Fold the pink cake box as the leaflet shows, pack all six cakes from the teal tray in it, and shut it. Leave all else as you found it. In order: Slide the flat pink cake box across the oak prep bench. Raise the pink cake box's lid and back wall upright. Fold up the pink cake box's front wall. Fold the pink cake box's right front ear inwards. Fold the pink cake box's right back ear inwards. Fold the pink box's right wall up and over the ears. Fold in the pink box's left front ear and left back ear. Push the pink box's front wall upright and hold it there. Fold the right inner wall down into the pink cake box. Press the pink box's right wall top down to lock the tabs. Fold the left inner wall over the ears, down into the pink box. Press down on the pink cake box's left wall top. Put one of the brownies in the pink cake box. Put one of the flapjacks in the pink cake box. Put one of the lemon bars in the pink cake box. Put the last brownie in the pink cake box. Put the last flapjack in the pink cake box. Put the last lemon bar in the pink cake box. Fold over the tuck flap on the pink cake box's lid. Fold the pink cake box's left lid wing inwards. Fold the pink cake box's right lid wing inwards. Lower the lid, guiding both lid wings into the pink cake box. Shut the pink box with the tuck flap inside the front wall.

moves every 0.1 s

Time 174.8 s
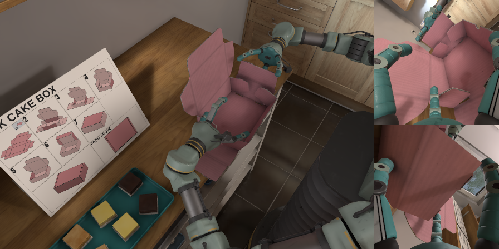C552 R564678449446513417493401490142t500418646i571541647m428541647e662667473 L531675399556506582576534446132t500591642i546473646m436457648e529681287

Lt500518487
Lt500517487
Lt500511491
Lt500505495
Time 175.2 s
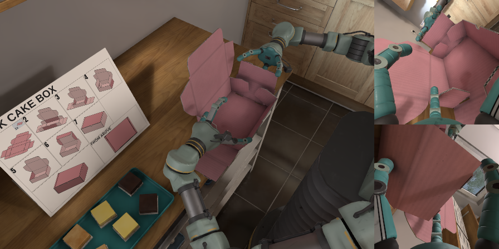C552 R564678449446513417493401490142t500418646i571541647m428541647e662667473 L531675399556506582576534446142t500609629i546473646m436457648e529681287

hold
hold
hold
L502504498
L504504497
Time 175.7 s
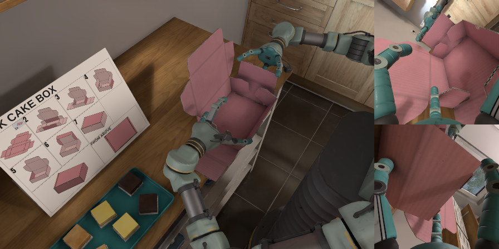C552 R564678449446513417493401490142t500418646i571541647m428541647e662667473 L531675399556506582577534446142t500612626i546473646m436457648e529681287

L506505496500500499500
L506506496500500500500
L506507495501500501500
L505507495502500503500
